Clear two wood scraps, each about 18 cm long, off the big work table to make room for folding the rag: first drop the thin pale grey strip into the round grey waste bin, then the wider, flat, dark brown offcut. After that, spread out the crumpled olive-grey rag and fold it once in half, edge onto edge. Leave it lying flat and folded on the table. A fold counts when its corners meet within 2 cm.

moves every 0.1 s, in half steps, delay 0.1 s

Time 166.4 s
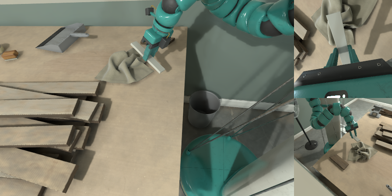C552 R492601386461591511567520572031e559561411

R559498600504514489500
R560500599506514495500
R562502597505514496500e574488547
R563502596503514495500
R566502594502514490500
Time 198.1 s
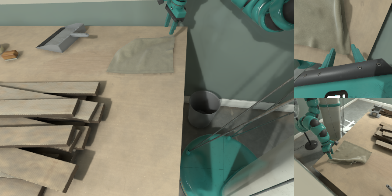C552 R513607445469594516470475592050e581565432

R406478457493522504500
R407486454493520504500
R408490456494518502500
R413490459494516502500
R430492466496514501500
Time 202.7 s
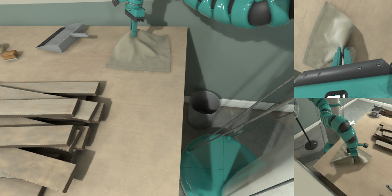C552 R470601429478597487450500587007e531550412

R502470499
hold
hold
hold
hold
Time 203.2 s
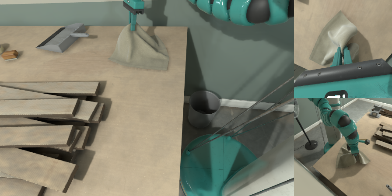C552 R470596429478597487450500587007e530548413

R503498497
hold
hold
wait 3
R500496500508502503500
R497492503518502505500
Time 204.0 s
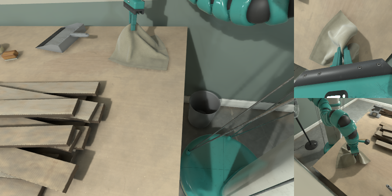C552 R470596429478597488450499587007e531548412

R495488504525504507500
R494486502531504508500e520526493
R495488507535504509500
R492486507533504511500
R493486504533504511500
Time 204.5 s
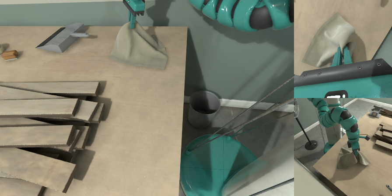C552 R469593431470595514454473585007e537554409

R492484507535506512500e511526482
R492486507536504511500e510530478
R494486508535504509500
R494486505535504509500
R494488505533506511500
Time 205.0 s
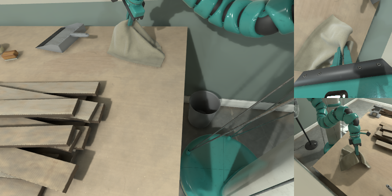C552 R467589433463583543461445574007e540560404

R493486504528504510500
R496490501521502506500
R500494500513502502500
hold
R500498497501500502500
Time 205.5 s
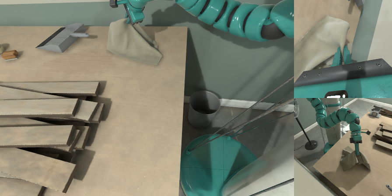C552 R466587434460571558467430563007e542563400

hold
Re495514497
hold
R500498500
hold
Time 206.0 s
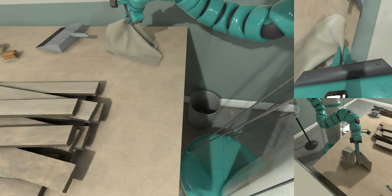C552 R466587434460571558467430563007e541565400

hold
R502498499
hold
hold
hold
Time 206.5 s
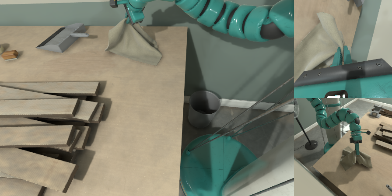C552 R466587434460571558467430563007e541564400

hold
hold
hold
hold
hold
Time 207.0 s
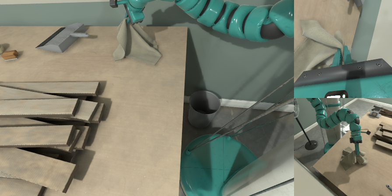C552 R466587434460571558467430563007e541564400

hold
hold
hold
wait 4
R490502516e492506499
R478508535e479512500
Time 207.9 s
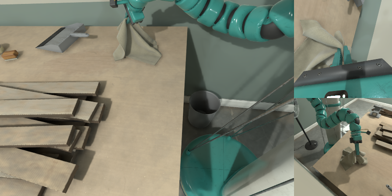C552 R465587436460571558467430563007e540565400

R469512549e473508497
R463512554
R462514557
R462518557
R464520556
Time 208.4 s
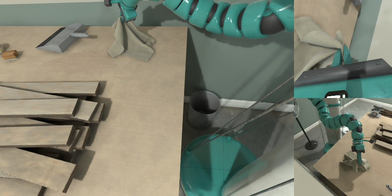C552 R455592451461572558466430564007e531564398

R464520553e457484487
R470520545e460484488
R478514533e469484492
R488504516e483488496
hold
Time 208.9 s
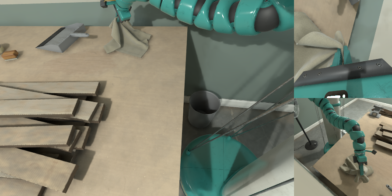C552 R448597461460571558467430563007e521559396

R502498499
hold
hold
hold
hold
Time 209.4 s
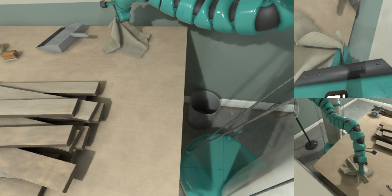C552 R448597461460571558467430563007e521559396

hold
hold
R507512483497500497500
R515528468493500495500
R521536460492500494500
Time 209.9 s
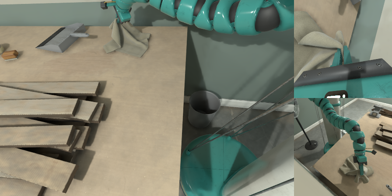C552 R449600458461573556465432565007e523561395

R521538460492500494500
R516538464489500494500
R515542471485500492500
R510544481480500486500
R508544488474500483500
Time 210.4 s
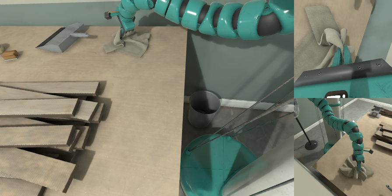C552 R454611451468582547461443572007e524565396

R505538490475500484500
R503528492480498486538e456446504
R500512494e472462501
Re490486501
R502498499499500498500
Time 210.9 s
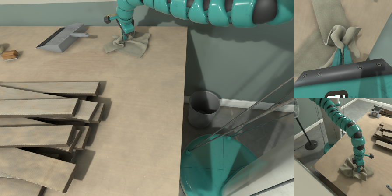C552 R454617450475590535455457579007e516556396

hold
hold
hold
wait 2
R503484495498508501500
R506470492496516501500
